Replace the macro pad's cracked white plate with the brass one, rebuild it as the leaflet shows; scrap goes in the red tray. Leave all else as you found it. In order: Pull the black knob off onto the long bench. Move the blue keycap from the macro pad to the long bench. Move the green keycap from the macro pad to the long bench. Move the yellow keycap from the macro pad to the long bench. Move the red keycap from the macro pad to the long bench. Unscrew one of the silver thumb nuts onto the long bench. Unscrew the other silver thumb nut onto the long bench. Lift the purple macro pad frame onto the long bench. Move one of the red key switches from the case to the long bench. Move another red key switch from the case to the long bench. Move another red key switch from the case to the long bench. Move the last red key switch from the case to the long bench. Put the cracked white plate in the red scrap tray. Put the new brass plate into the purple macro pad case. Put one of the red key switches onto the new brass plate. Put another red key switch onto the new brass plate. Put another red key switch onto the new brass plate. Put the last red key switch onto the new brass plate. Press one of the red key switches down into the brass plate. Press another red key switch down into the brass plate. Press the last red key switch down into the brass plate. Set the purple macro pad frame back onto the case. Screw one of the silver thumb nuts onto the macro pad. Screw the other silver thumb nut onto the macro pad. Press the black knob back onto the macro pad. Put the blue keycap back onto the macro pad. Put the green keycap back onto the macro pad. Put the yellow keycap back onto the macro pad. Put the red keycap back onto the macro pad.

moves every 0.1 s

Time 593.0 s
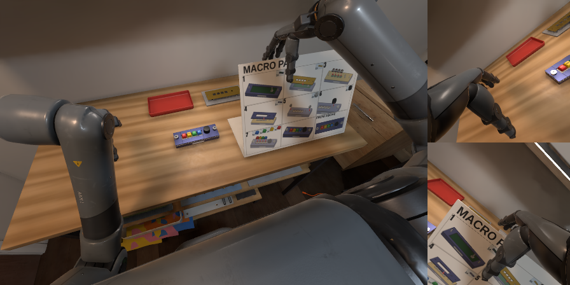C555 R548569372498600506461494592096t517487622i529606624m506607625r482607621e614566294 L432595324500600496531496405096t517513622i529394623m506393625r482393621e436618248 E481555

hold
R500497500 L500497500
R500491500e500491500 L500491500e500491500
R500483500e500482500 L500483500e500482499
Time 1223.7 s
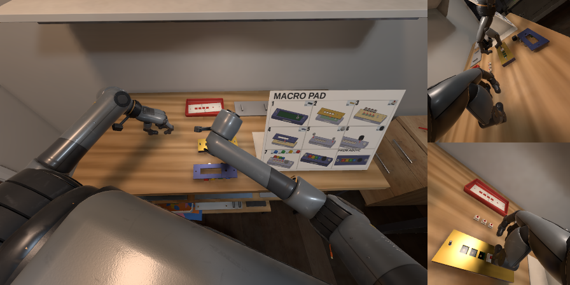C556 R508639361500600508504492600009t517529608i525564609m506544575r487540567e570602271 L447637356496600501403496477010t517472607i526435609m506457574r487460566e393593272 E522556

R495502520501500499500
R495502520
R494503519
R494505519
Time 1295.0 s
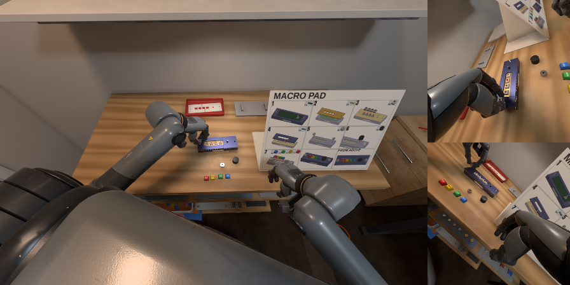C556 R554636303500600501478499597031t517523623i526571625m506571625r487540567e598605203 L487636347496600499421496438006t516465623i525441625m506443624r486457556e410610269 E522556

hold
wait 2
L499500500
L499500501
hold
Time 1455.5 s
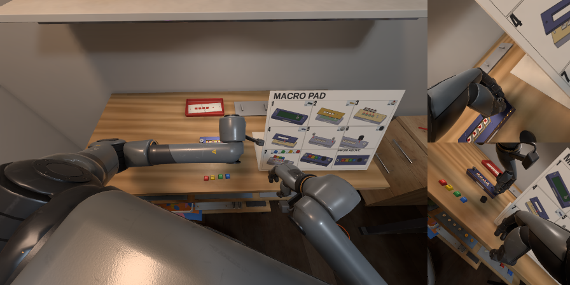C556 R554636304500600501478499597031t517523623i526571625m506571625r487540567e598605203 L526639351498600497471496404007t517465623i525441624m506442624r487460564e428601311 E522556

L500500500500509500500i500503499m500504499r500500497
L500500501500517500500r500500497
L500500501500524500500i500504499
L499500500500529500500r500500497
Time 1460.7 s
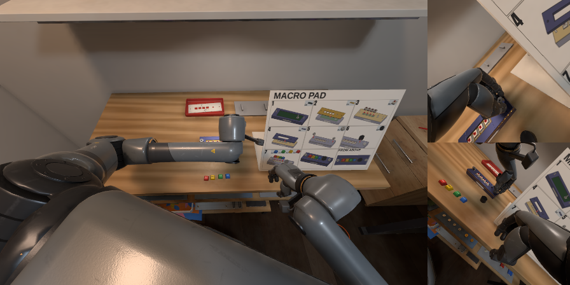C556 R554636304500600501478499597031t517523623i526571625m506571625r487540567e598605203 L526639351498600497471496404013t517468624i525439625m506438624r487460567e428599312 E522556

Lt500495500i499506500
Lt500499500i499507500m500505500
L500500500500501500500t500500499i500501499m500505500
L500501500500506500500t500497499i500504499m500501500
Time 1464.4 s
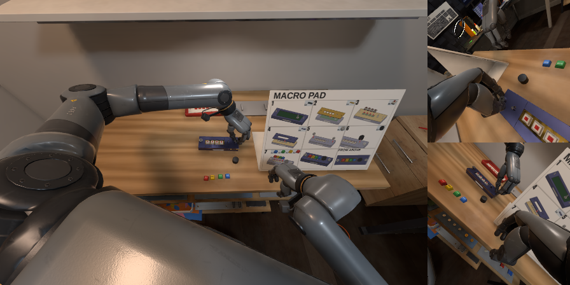C556 R554636304500600501478499597031t517523623i526571625m506571625r487540567e598605203 L523639350498600505412496547006t517464623i525439626m506445624r487459560e425571329 E522556

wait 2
Lt501495499i499508498
Lt500498499i500503499
Lt500501500i500499500
Lm500499500
Lt500502500i500498500m500498500
Lt500503500i500498500m500496500
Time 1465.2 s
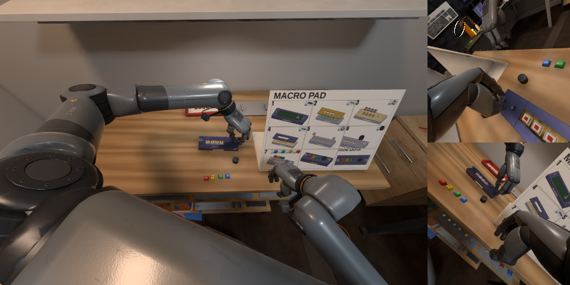C556 R554636304500600501478499597031t517523623i526571625m506571625r487540567e598605203 L523639350498600505412496547008t516466623i525437626m506444624r487458560e425571329 E522556

Lt500504500i500496499m500495500
Lt500502500
Lt500501500i500498499m500497500r500501503
Li500501499m500498500r500501505
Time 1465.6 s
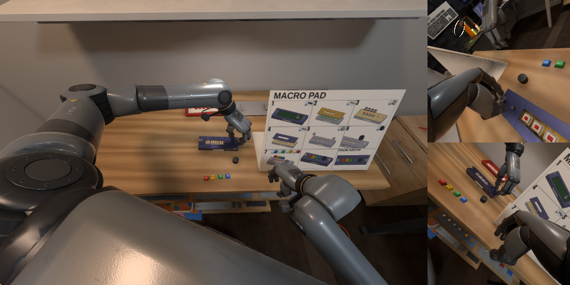C556 R554636304500600501478499597031t517523623i526571625m506571625r487540567e598605203 L523639350498600505412496548016t516469623i525434625m506439624r487458560e425571329 E522556

Li500502499r500501505
Li500502500m500499501r500501504
Li500502500m500499501
hold
Lr500500501
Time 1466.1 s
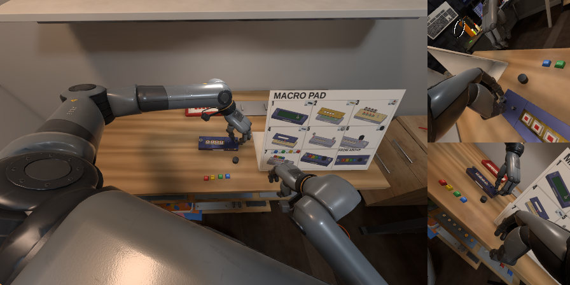C556 R554636304500600501478499597031t517523623i526571625m506571625r487540567e598605203 L523639350498600505412496548015t516469623i525437625m506437625r487460566e425571329 E522556

hold
L500499499
L499497499
L499496498
L499495497
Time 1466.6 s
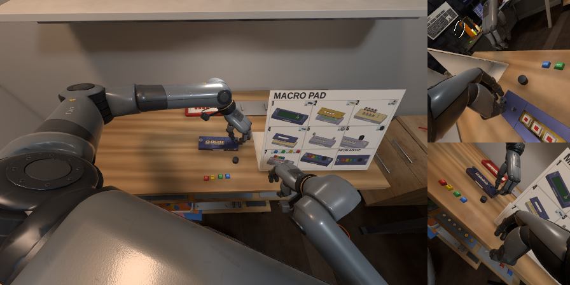C556 R554636304500600501478499597031t517523623i526571625m506571625r487540567e598605203 L523638350498600505412496548015t516469623i525437625m506437625r487460567e424571329 E522556

L499496498500496500500
L499497499500491500500
L499499499500487500500
L499500499500484500500
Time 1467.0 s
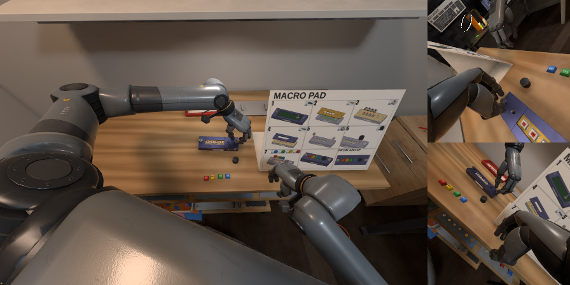C556 R554636304500600501478499597031t517523623i526571625m506571625r487540567e598605203 L523636349497600504406496534015t516469623i525437625m506437625r487460567e422570328 E522556

L499500499500482500500
L500500499499482500500
L500500500500482500500
L500500500500482499500
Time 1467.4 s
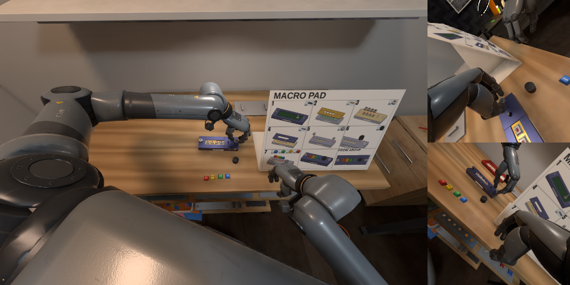C556 R554636304500600501478499597031t517523623i526571625m506571625r487540567e598605203 L523636349496600503400495508015t516469623i525437625m506437625r487460567e417570326 E522556

L500500500500482499500
L500500499500481500500
L500500499500481500500e495507494
L501500499500482500500
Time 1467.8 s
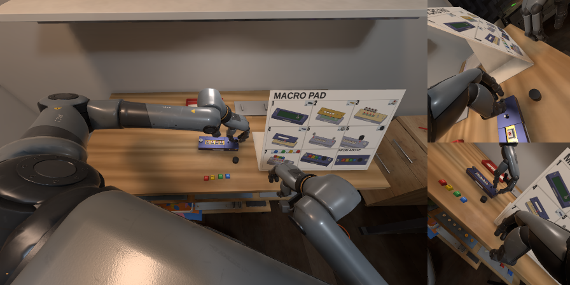C556 R554636304500600501478499597031t517523623i526571625m506571625r487540567e598605203 L524636349496600501401496484015t516469623i525437625m506437625r487460567e414573323 E522556

L500500499500484500500
L501500499500486499500
L500500500500490500500
L501500500500493500500
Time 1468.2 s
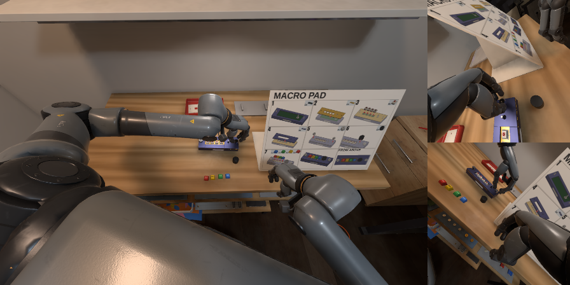C556 R554636304500600501478499597031t517523623i526571625m506571625r487540567e598605203 L524636349496600500407496463015t516469623i525437625m506437625r487460567e414577320 E522556

L501500501500496500500
L500500500
hold
hold
L500500500500496500500
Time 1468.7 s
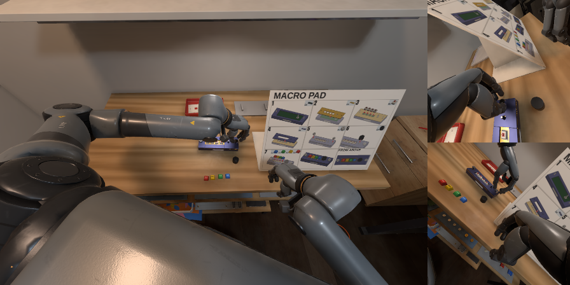C556 R554636304500600501478499597031t517523623i526571625m506571625r487540567e598605203 L524636349496600500408496460015t516469623i525437625m506437625r487460567e414578320 E522556

L500501500500491500500
L500501499500486500500
L500500499500483500500
L500500499500481500500
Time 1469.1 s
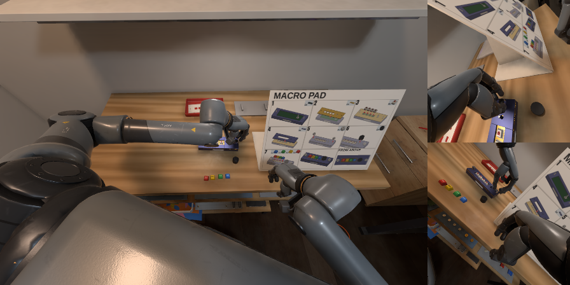C556 R554636304500600501478499597031t517523623i526571625m506571625r487540567e598605203 L525636349496600499417496444015t516469623i525437625m506437625r487460567e415582318 E522556

L501501500500481500500
L501502500500481500500
L500501500501480500500
L500501500501480500500
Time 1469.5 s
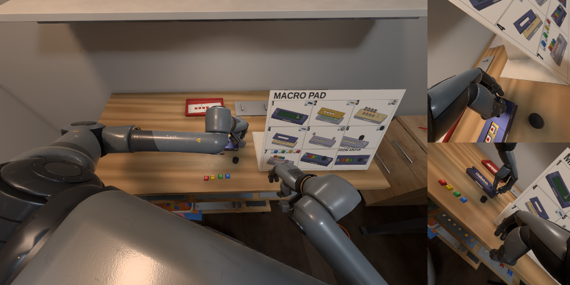C556 R554636303500600501478499597031t517523623i526571625m506571625r487540567e598605203 L525637349497600498437496422015t516469623i525437625m506437625r487460567e418590315 E522556

L500501500500481500500e513512499
L501501500500481501500e514510499
L501501500500481501500e516512498
L500502499500481500500e516513497
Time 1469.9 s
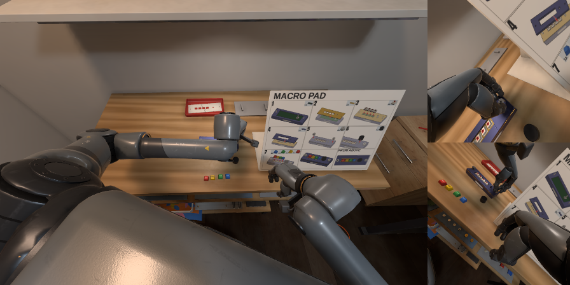C556 R554636304500600501478499597031t517523623i526571625m506571625r487540567e598605203 L526637350497600497459496409015t516469623i525437625m506437625r487460567e424595314 E522556

L500503499500481500500e516513497
L500502499500484501500
L500502499500487501500
L500502500500490500500
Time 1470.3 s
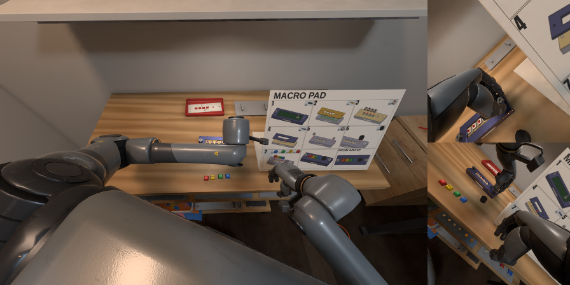C556 R554636304500600501478499597031t517523623i526571625m506571625r487540567e598605203 L526638350498600496486496401015t516469623i525437625m506437625r487460567e430599313 E522556

L500502500500493500500
hold
hold
hold
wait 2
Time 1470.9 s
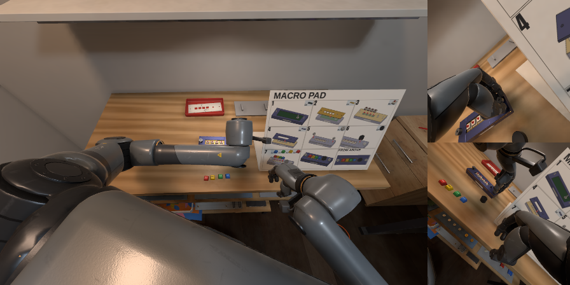C556 R554636304500600501478499597031t517523623i526571625m506571625r487540567e598605203 L526639350498600496492496400015t516469623i525437625m506437625r487460567e432601313 E522556

Lt500496500i500505500m500505500
hold
Lt500496500i499505500m500506500
L500500500t500496500i500501499m500500499
Lt501498499i500502499m500502499
